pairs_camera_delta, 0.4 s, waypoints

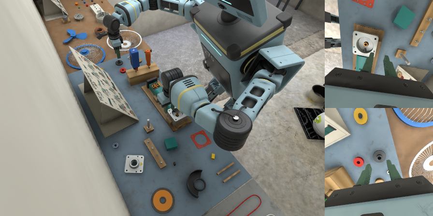R -286 -346 1215, -2 59 81, -39 -75 54, 44. L 33 5 915, -3 59 81, -85 41 -33, 29. Base. Camera 861, 3 -59 -81

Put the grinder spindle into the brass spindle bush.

R: position x=+0 y=+0 z=+1 rotation rx=+0.0 ry=-0.1 rz=+0.0 grip=+10 | L: position x=-72 y=+24 z=-24 grip=+6
